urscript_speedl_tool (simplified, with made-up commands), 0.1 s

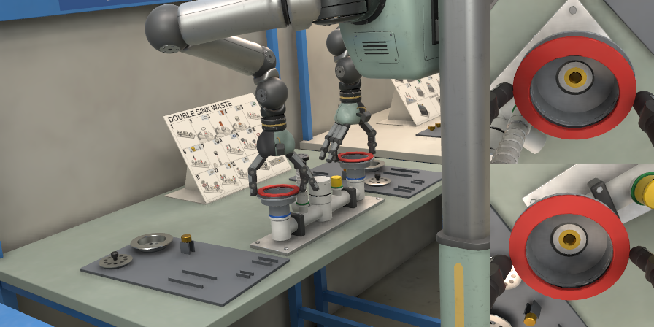R 261 487 1896, 0 100 0, -91 0 -41, 102, tips 0 -63 145, 23 91 139, 0 57 147, -23 87 140. L 39 491 1633, 0 100 0, -100 0 -2, 102, tips 0 62 145, 23 -87 140, 0 -57 147, -23 -87 140. Base. Camera 641, -2 25 97, 100 9 0

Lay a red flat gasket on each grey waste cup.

right: speedl(in_tool([0.000, 0.001, -0.003, 0.00, 0.00, 0.00]), a=5)
right: rq_move(40)
right: set_thumb([0.000, -0.022, 0.000])
right: set_index([0.000, 0.000, 0.000])
right: set_middle([0.000, 0.027, 0.000])
right: set_ring([0.000, 0.000, 0.000])
left: speedl(in_tool([-0.010, 0.006, -0.014, 0.00, 0.00, 0.00]), a=5)
left: rq_move(40)
left: set_thumb([0.000, 0.022, 0.000])
left: set_index([0.000, 0.000, 0.000])
left: set_middle([0.000, -0.021, 0.000])
left: set_ring([0.000, 0.000, 0.000])
set_base([0.000, 0.000, 0.00])
